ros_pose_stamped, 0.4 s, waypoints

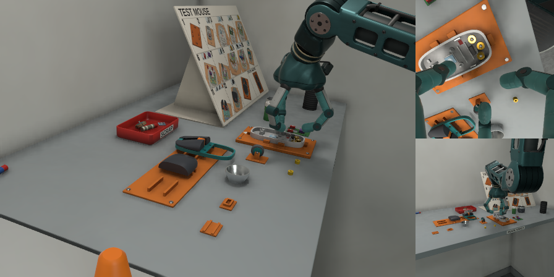R 238 -300 55, 1 0 -100, 12 99 0, 59, tips 0 -53 153, 26 15 137, -26 15 137. Base. Camera 633 317 307, -31 -87 -38, -95 30 8
pose: {position: {x: 0.2379, y: -0.2998, z: 0.0548}, orientation: {x: 0.061, y: 0.998, z: 0.001, w: 0.003}}
gripper: {position: 0.0592}
thumb: {thumb_x: 0.0000, thumb_y: -0.0528, thumb_z: 0.1526}
index: {index_x: 0.0263, index_y: 0.0152, index_z: 0.1369}
middle: {middle_x: -0.0263, middle_y: 0.0152, middle_z: 0.1368}
base: {forward: 0.0000, left: 0.0000, turn_left: 0.000}

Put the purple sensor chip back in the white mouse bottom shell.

pose: {position: {x: 0.2273, y: -0.3287, z: 0.0576}, orientation: {x: 0.057, y: 0.998, z: 0.000, w: 0.003}}
gripper: {position: 0.0341}
thumb: {thumb_x: 0.0000, thumb_y: -0.0360, thumb_z: 0.1415}
index: {index_x: 0.0168, index_y: 0.0096, index_z: 0.1367}
middle: {middle_x: -0.0167, middle_y: 0.0095, middle_z: 0.1366}
base: {forward: 0.0000, left: 0.0000, turn_left: 0.001}
